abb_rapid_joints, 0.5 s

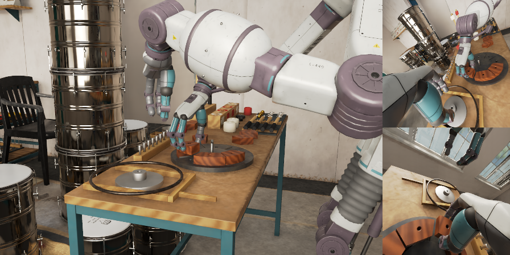R joints 54 20 -74 103 35 -60 16, 519 186 73, 0 0 -100, 50 87 0, 46, tips 21 25 153, 29 91 154, 5 92 154. L joints 10 47 10 115 73 -81 -35, 520 401 215, 0 0 -100, -64 76 0, 50, tips 21 -23 153, 29 -93 154, 6 -93 154. Torso joints 540. Camera 103 1283 390, 34 -91 -22, -94 -35 1
T_ROB_R: MoveAbsJ [54.0,20.2,-74.2,103.4,34.9,-59.5,16.5], vmax, fine, tool0;
T_ROB_R: g_MoveTo 45.8;
T_ROB_R: Set_thumb [21.3,25.4,152.9];
T_ROB_R: Set_index [29.4,91.4,154.5];
T_ROB_R: Set_middle [5.3,91.6,154.2];
T_ROB_L: MoveAbsJ [10.1,47.1,10.3,115.1,73.3,-80.7,-35.1], vmax, fine, tool0;
T_ROB_L: g_MoveTo 49.9;
T_ROB_L: Set_thumb [21.4,-22.8,152.9];
T_ROB_L: Set_index [29.4,-93.0,154.3];
T_ROB_L: Set_middle [5.5,-93.2,154.3];
Set_torso [540.1];

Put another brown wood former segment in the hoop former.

T_ROB_R: MoveAbsJ [52.9,19.8,-74.6,101.7,33.6,-57.9,16.2], vmax, fine, tool0;
T_ROB_R: g_MoveTo 30.8;
T_ROB_R: Set_thumb [23.4,46.7,148.5];
T_ROB_R: Set_index [29.5,75.9,151.4];
T_ROB_R: Set_middle [5.6,85.1,152.7];
T_ROB_L: MoveAbsJ [10.1,47.1,10.3,115.0,73.3,-80.7,-35.1], vmax, fine, tool0;
T_ROB_L: g_MoveTo 50.1;
T_ROB_L: Set_thumb [21.6,-22.6,152.9];
T_ROB_L: Set_index [29.4,-92.4,154.3];
T_ROB_L: Set_middle [5.3,-93.7,154.3];
